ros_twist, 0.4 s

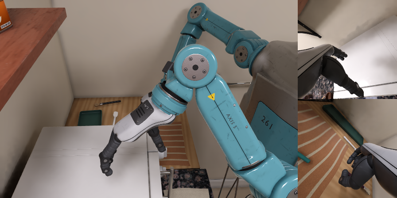R 300 -500 958, -3 -5 -100, 92 -39 -1, 11, tips 17 29 107, 18 65 108, 6 43 74. L 549 -4 1317, 0 0 -100, -100 0 0, 96, tips 15 12 123, 21 -106 124, 4 -106 125. Base. Camera 652 301 1704, -32 -73 -60, -92 40 0

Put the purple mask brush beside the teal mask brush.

right_twist: {linear: {x: -0.035, y: -0.183, z: 0.005}, angular: {x: -0.07, y: 0.03, z: -0.04}}
right_gripper: {position: 0.011}
right_thumb: {thumb_x: 0.000, thumb_y: 0.000, thumb_z: 0.000}
right_index: {index_x: 0.000, index_y: 0.000, index_z: 0.000}
right_middle: {middle_x: 0.000, middle_y: 0.000, middle_z: 0.000}
left_twist: {linear: {x: 0.000, y: 0.000, z: 0.000}, angular: {x: 0.00, y: 0.00, z: 0.00}}
left_gripper: {position: 0.096}
left_thumb: {thumb_x: 0.000, thumb_y: 0.000, thumb_z: 0.000}
left_index: {index_x: 0.000, index_y: 0.000, index_z: 0.000}
left_middle: {middle_x: 0.000, middle_y: 0.000, middle_z: 0.000}
cmd_vel: {linear: {x: 0.000, y: 0.000}, angular: {z: 0.000}}
